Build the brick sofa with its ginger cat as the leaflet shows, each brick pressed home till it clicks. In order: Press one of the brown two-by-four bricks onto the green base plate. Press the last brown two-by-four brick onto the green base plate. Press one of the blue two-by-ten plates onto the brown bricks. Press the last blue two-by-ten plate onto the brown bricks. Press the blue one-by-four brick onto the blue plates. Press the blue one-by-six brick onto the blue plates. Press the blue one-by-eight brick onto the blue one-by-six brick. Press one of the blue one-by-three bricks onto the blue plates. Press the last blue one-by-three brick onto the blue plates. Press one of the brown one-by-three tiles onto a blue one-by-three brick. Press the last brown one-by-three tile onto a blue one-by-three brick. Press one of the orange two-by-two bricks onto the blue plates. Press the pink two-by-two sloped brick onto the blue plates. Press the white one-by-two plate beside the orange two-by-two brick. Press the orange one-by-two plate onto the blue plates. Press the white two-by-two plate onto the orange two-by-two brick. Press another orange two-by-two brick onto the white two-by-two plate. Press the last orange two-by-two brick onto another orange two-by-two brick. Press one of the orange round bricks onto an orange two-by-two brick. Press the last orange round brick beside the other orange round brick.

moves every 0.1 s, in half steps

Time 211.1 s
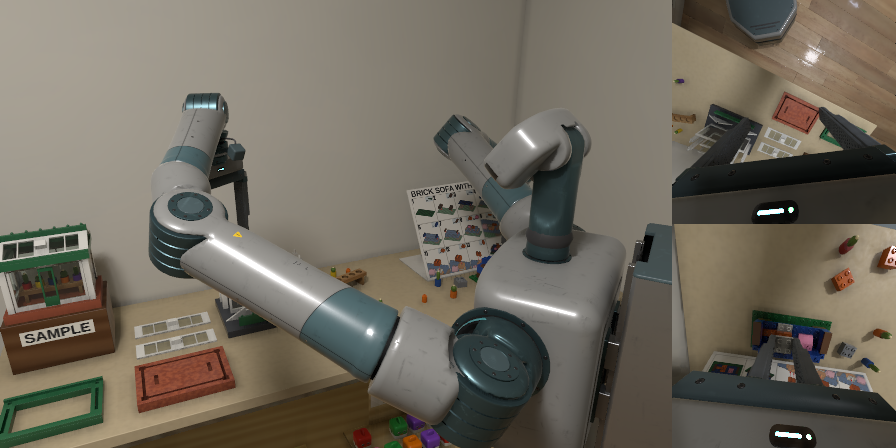C521 R631673625500600500408500461031e574568575 L435604496500600500444500417128e445567416

R501534496
R501522498
R498508501
R498502501
R499500502
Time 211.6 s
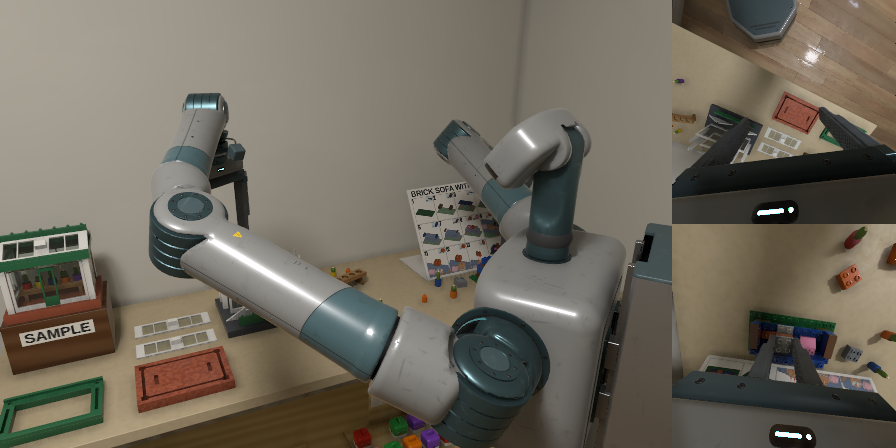C521 R631678625500600500408500461031e574571576 L435604496500600500444500417128e445567416

R500500500
R500500500
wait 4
R501504498
R501510498
R501516498
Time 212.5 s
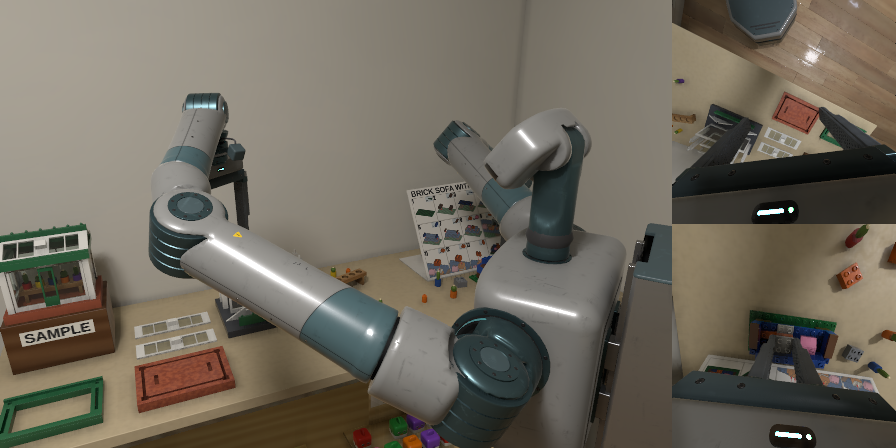C521 R631678626500600500408500461031e574572576 L435604496500600500444500417128e445567416

R501520498
hold
R501514498
R501506498
R501500498
